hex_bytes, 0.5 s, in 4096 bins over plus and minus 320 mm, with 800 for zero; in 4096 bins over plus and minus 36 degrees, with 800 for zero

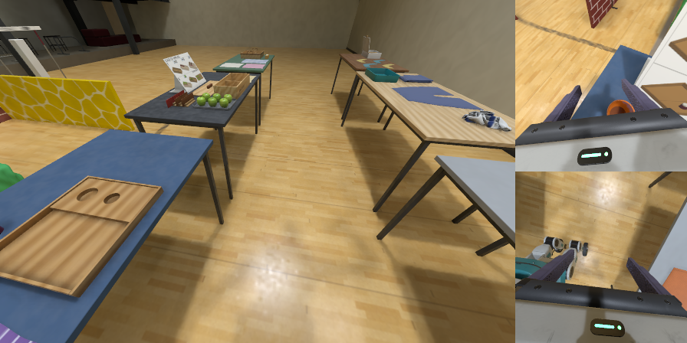R 404 153 106, 0 100 0, 100 0 -7, 128. L -894 387 -278, -59 74 -30, -46 0 89, 98. Base. Camera 513, 0 66 75, 100 0 0

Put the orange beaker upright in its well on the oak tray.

8008008008008008000006BA8AF80F8008008003C0800800800
